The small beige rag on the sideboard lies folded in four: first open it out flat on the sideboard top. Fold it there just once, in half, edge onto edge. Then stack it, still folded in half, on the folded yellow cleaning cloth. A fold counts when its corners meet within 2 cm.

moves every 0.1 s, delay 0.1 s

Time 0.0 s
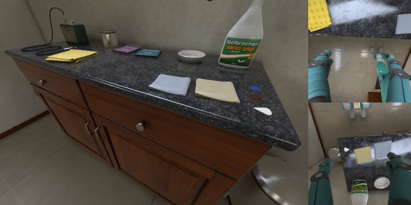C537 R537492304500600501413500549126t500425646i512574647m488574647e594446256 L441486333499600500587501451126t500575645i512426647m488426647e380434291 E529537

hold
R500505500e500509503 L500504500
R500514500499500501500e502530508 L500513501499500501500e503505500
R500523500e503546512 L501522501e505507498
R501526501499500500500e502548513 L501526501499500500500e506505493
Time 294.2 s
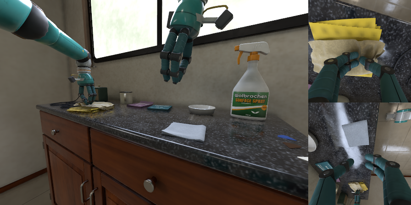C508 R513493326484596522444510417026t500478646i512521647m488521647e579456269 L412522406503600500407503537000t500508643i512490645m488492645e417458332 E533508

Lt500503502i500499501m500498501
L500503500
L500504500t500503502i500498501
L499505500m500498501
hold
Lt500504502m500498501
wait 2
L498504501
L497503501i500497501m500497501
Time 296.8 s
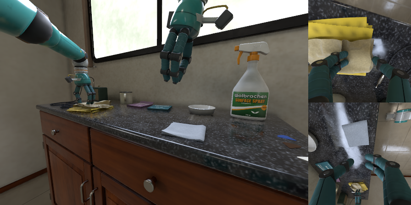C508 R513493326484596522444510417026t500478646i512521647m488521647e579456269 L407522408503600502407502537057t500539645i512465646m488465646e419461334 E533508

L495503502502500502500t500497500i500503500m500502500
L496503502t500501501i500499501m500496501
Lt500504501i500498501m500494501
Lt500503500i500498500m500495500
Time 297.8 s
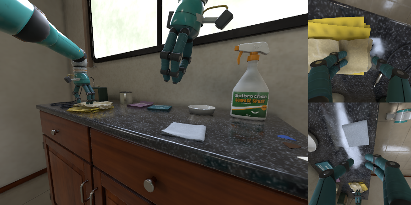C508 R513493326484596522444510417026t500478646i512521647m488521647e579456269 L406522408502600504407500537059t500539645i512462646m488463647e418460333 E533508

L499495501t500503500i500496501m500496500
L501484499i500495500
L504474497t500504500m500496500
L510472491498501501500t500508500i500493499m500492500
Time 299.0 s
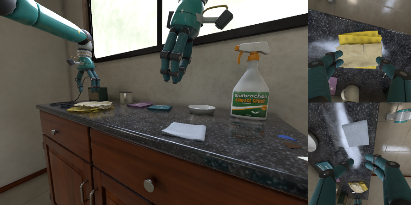C508 R513493326484596522444510417026t500478646i512521647m488521647e579456269 L418505397500600500409500541079t500548645i512452647m488452647e406448324 E533508

hold
L501501499500500499500
L504502493504501497500
L508502487508502495500
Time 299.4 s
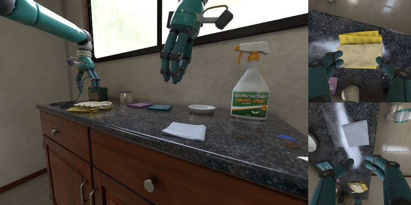C508 R513493326484596522444510417026t500478646i512521647m488521647e579456269 L418505397501600501409500541079t500548645i512452647m488452647e406448323 E533508

L513504479511503493500
L519506473513504492500
L521508471514505492500
L521509471514505492500e469517464
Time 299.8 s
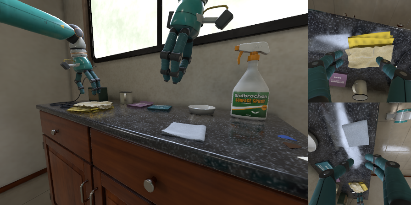C508 R513493326484596522444510417026t500478646i512521647m488521647e579456269 L425507387511598519411502545079t500548645i512452647m488452647e391451310 E533508

L518509475512504492500
L514507481511503493500
L507505489506501496500
L503502496502500498500
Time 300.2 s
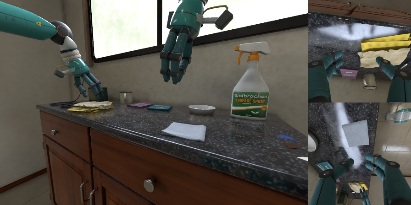C508 R513493326484596522445510417026t500478646i512521647m488521647e579456269 L432510378522591535413502550079t500548645i512452647m488452647e380457296 E533508

hold
hold
L500504499507502499500
L502509498514503498500
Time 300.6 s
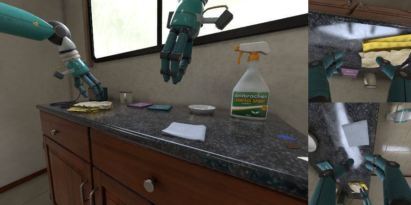C508 R513493326484596522444510417026t500478646i512521647m488521647e579456269 L433511378523590537414502550079t500548645i512452647m488452647e379458294 E533508

L504510497517503498500
L505509498518502499500
L504510498518502499500
L504510497518502499500e494503482
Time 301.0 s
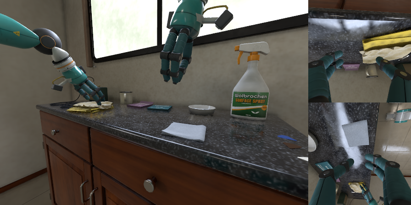C508 R513493326484596522444510417026t500478646i512521647m488521647e579456269 L435515377527577558416490553079t500548645i512452647m488452647e375461286 E533508

L503508497518502500500e495502484
L503507497516502501500e497505489
Re500496499 L503504499510501501500e498504495
Le500502500
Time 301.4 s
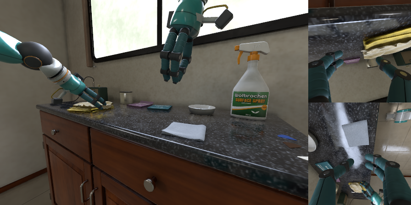C508 R513493326484596522445510417026t500478646i512521647m488521647e579456269 L437518376529561574417478551079t500548645i512452647m488452647e372462279 E533508

hold
hold
L502493505500496500500e503496508
L505488511500493500500e505492515
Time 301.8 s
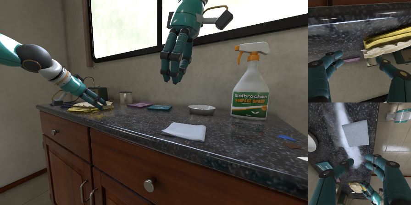C508 R513493326484596522444510417026t500478646i512521647m488521647e579456269 L437517377528560575417477550079t500548645i512452647m488452647e372463279 E533508

L509489515500491500500
L509492517500489500500
L510495519500487500500
L511500521500486500500
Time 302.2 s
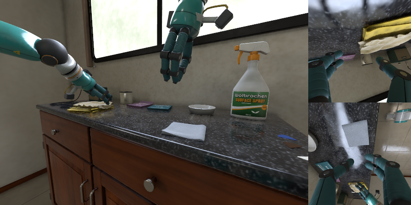C508 R513493326484596522444510417026t500478646i512521647m488521647e579456269 L440513384517560578410477537079t500548645i512452647m488452647e375460288 E533508

L512505522500485500500
L511509522500486500500
L509510518501488500500
L507509513501491500500
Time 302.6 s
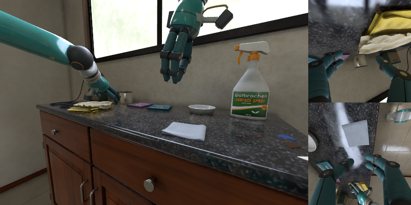C508 R513493326484596522444510417026t500478646i512521647m488521647e579456269 L444515393500560580404477517079t500548645i512452647m488452647e385455305 E533508

L505506507500495500500
hold
hold
hold
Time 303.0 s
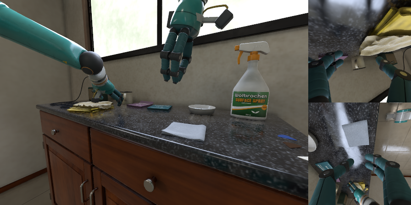C508 R513493326484596522444510417026t500478646i512521647m488521647e579456269 L446518396495560580403477511079t500548645i512452647m488452647e392452312 E533508

L494494501494500500500
L487489502489501500500
L483488502486501499500
L482489502484501499500
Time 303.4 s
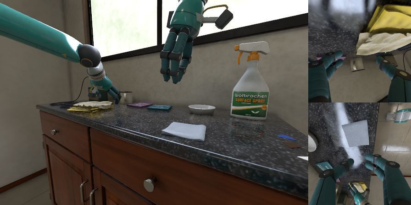C508 R513493326484596522444510417026t500478646i512521647m488521647e579456269 L442515396495568573403478514079t500548645i512452647m488452647e389453310 E533508

L481491503483502499500
L481493503483502499500
L481495502482502499500
L482497502482502499500
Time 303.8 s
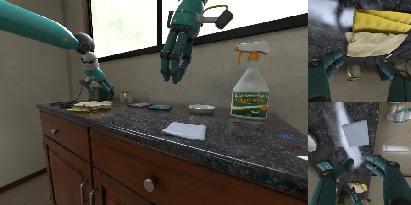C508 R513493326484596522444510417026t500478646i512521647m488521647e580456269 L434512397498584554404484521079t500548645i512452647m488452647e388453308 E533508

L482499503483502499500
L482500503483502500500
L482502503483501500500
L482504503483501499500
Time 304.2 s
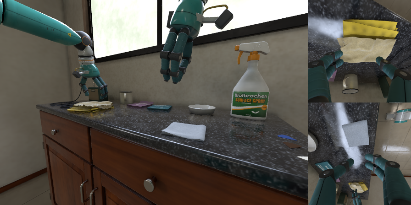C508 R513493326484596522444510417026t500478646i512521647m488521647e580456269 L426511397500596530404492527079t500548645i512452647m488452647e392451312 E533508

L482505503484502499500
L484506502486502500500
L487507502488501500500
L489508502490500500500
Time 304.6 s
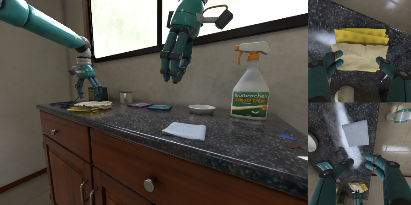C508 R513493326484596522444510417026t500478646i512521647m488521647e579456269 L418514398502600507405500531079t500548645i512452647m488452647e402449320 E533508

L493511501494500500500
L498514500
L500514500
L500511500
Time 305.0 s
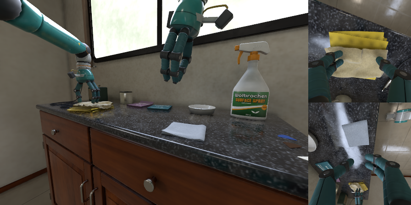C508 R513493326484596522444510417026t500478646i512521647m488521647e580456269 L416519398502600499405502531079t500548645i512452647m488452647e408450325 E533508

L500508500
L500505500
L500503500
hold
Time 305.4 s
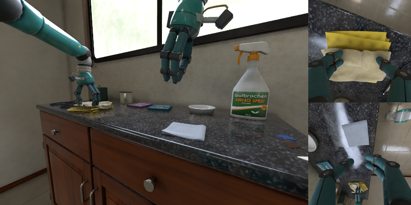C508 R513493326484596522444510417026t500478646i512521647m488521647e579456269 L416522398502600499405502531079t500549645i512452647m488452647e408451326 E533508

hold
Lt500502500i500498500m500498500
L501502500t500503500i500496500m500497500
L502502500500499500500t500504501m500497500
L502502500t500505501i500495500m500497500
L502502500t500505500i500494500m500496500
L501503500500499500500t500505500i500494500
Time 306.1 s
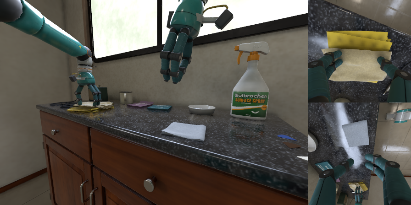C508 R513493326484596522444510417026t500478646i512521647m488521647e579456269 L417522398501600500405501530086t500552646i512449647m488450647e408451325 E533508

L501503500t500506500i500494500m500496500
L502502500500499499500t500506500i500494500m500496500
L502502500t500507499i500493499m500495500
L502503500500499500500
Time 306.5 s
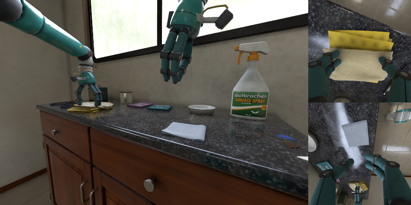C508 R513493326484596522444510417026t500478646i512521647m488521647e579456269 L418522398502600500404502529095t500557646i512444647m488446647e408451325 E533508

Li500500499m500499500
Li500503500
Lm500499500
Lt500501500
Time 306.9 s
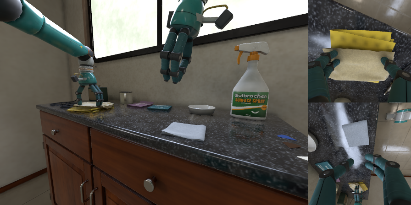C508 R513493326484596522444510417026t500478646i512521647m488521647e579456269 L418522398501600500404501528101t500561645i512441646m488444647e408451325 E533508

hold
Lt500499500i500502501
Lt500501500i500500501m500496500
L500502500m500496499
L501502499t500504500i500497500m500493499
L502502499499501500500t500505500i500496500m500493499
L502502499t500505500i500494500m500496500
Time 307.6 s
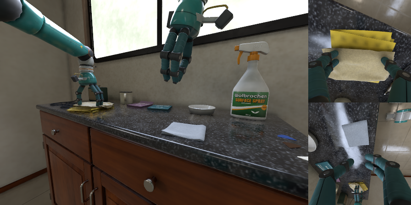C508 R513493326484596522444510417026t500478646i512521647m488521647e579456269 L419522398502600500404501528103t500562645i512442647m488440646e408451325 E533508

L502502499500501500500t500506500i500493500
L502502498t500506500i500493500m500499501
L502501498500501499500t500508499i500492499m500497500
L501502499500502499500m500497500
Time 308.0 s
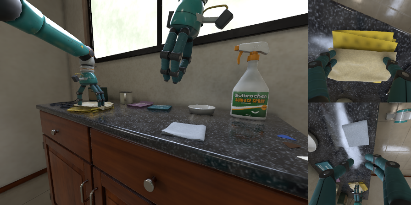C508 R513493326484596522444510417026t500478646i512521647m488521647e579456269 L420522397501600500404501529115t500567645i512435647m488436646e407450325 E533508

L501502499t500505499m500496500
L502501499t500502500i500500501
Li500501500
Lt500499501
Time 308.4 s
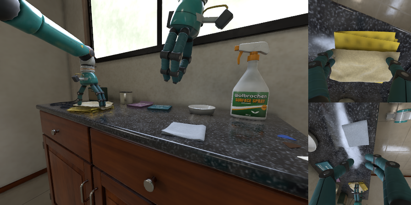C508 R513493326484596522444510417026t500478646i512521647m488521647e579456269 L421522397502600500405502531126t500573644i512429646m488431646e407450325 E533508

L500497499t500498501
L500493499t500496501m500501500
L500486499t500491503i500505502m500506502
L502479497t500485504i500511503m500511503
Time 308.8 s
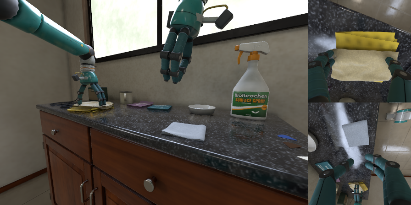C508 R513493326484596522444510417026t500478646i512521647m488521647e579456269 L421521396502600500405502531124t500572645i512431646m488431646e407450324 E533508

L506477489505502498500t500498500i500503500m500503500
L510479480511504495500t500501498i500501499m500501499
L514486474515505494500t500503497i500500498m500500498
L518493473515506494500t500499499i500502499m500502499
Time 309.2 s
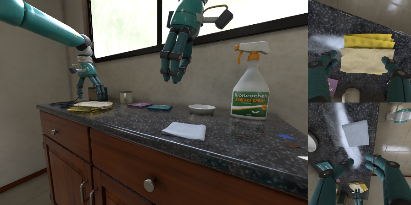C508 R513493326484596522444510417026t500478646i512521647m488521647e579456269 L424511392505600508406503534110t500564647i512437647m488437648e397449316 E533508

L518500475515507494500t500496500i500503500m500502500
L514504478515507495500t500483502i500512502m500512502
L510506482515506495500t500496501i500503501m500503501e478520470
L507507487514504495500t500491501i500508501m500508501
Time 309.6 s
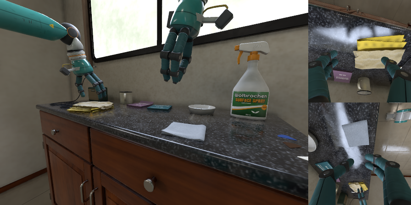C508 R513493326484596522445510417026t500478646i512521647m488521647e579456269 L431510382515594530410501543100t500559646i512442647m488441647e382456301 E533508

L505505493509502496500t500508499i500494499m500494499
Lt500507498
hold
Lm500498499
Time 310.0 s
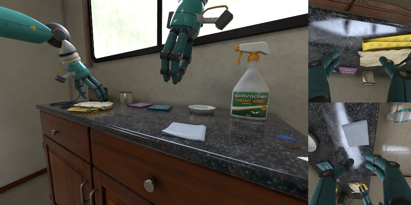C508 R513493326484596522444510417026t500478646i512521647m488521647e580456269 L434512378521588543411499546100t500559646i512442647m488442648e378461293 E533508

L498499500t500503500i500496499m500497499
L492491501501501500500t500511500i500489499m500489499
L484483503502502500500t500512501i500487500m500487500
L474480507502504499500t500508500
